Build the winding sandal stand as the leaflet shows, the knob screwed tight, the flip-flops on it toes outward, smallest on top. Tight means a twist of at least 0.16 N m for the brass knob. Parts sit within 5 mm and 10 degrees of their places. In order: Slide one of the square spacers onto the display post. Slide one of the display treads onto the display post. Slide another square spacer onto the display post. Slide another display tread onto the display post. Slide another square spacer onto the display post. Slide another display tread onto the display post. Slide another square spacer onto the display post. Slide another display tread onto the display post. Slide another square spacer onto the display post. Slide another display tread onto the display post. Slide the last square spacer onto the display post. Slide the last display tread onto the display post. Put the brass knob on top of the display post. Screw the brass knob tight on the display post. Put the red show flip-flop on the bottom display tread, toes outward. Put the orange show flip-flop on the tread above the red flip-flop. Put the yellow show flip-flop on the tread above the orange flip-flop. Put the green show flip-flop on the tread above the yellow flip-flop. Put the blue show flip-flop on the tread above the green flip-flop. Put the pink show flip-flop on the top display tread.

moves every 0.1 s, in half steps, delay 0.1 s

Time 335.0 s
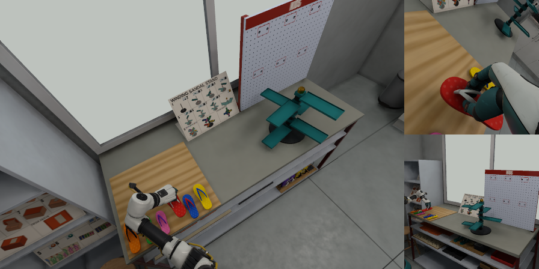C552 R432728334498600505569498572010t515532623i524556624m506559624r490540559l479540553e475689258

R532486487502466498500
R517490492502480498500
R505494495502492500500r499501499l500501499
hold
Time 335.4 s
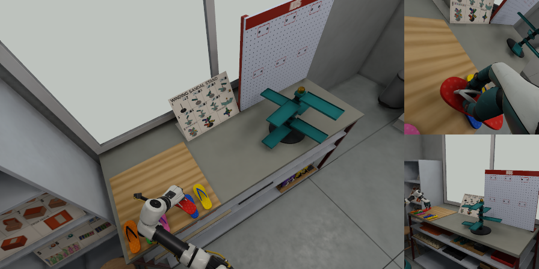C552 R439725331498600507549495587010t515532623i524556624m506559624r490541557l479541552e488693254

R500498498500500500500
R500498498r500502499
B500499500
B499496498
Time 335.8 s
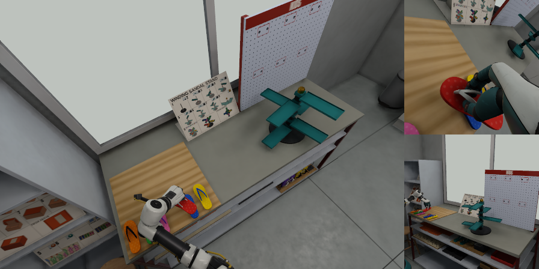C552 R439725331498600507548495588010t515532623i524556624m506559624r490543556l478542551e489693254

B497492496
B495488494
B494484492
B492479491
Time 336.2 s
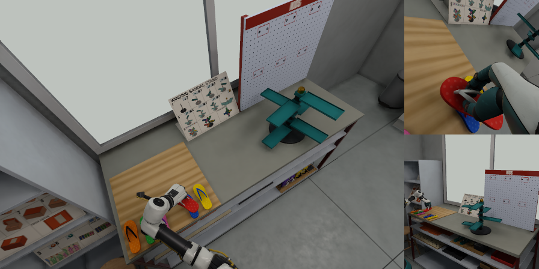C552 R443725333498600507549495587010t515532623i524556624m506559624r490543556l478542551e492693256

B491476489
B489473487
Rt499510497 B488469485
B487466484
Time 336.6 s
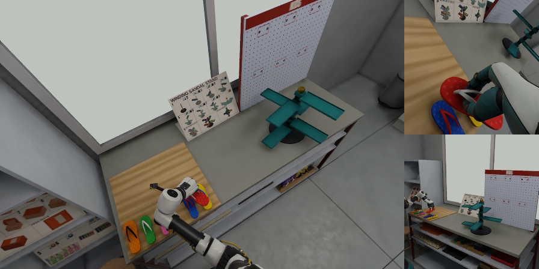C552 R457725342498600507552495585010t515532623i524556624m506559624r490543556l478542551e503693262

B486464483
B485462482
B484460481
B484459480
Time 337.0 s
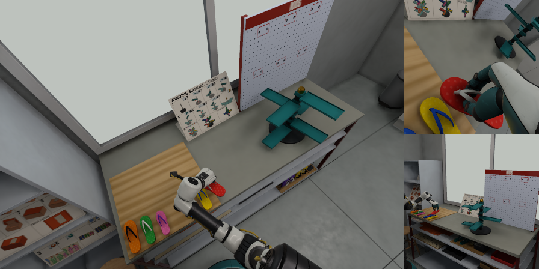C552 R481725354498600507557495582010t515532623i524556624m506559624r490543556l478542551e525693273

B483457479
B483456479
B483456479
B482456479
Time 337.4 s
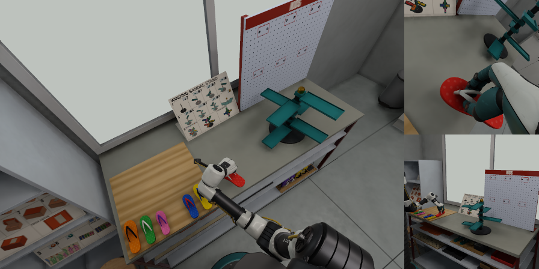C552 R507725366499600507562495578010t515532623i524556624m506559624r490543556l478542551e546693283

B483457480
B483457480
B484459480
B484460481
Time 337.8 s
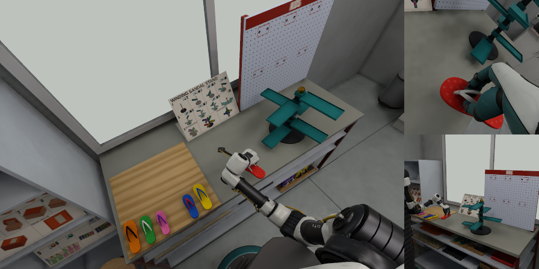C552 R534725376499600507567495574010t515532623i524556624m506559624r490543556l478542551e567693290

B485462482
B486465483
B488468485
B489470486
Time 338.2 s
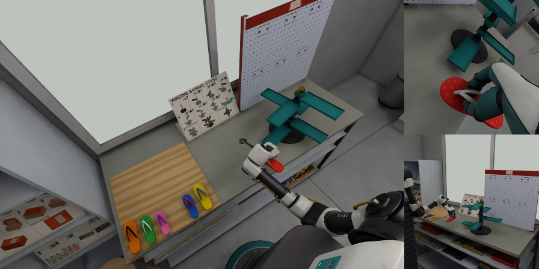C552 R555725383499600507570495571010t515532623i524556624m506559624r490543556l478542551e581693294

B490474488
B491478489
B493482491
B495485493
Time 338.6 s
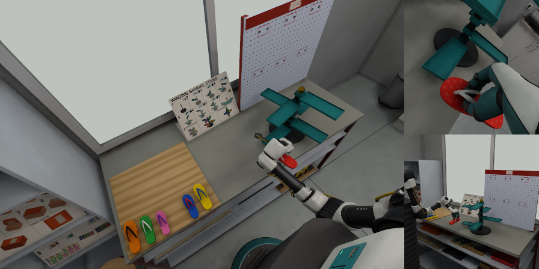C552 R572725387500600507573495568010t515532623i524556624m506559624r490543556l478542551e595693298

B496489495
B498494497
hold
hold
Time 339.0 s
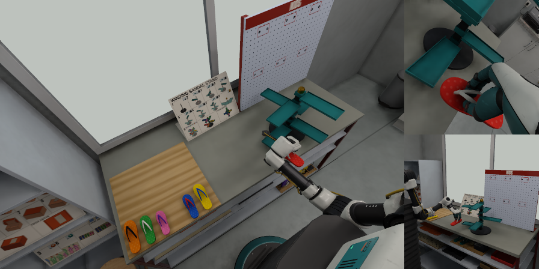C552 R580725389500600507574495567010t515532623i524556624m506559624r490543556l478542551e601693299

R498496498500498500500
R501494494500490500500
R503492487498478502500
R503490479497464503500
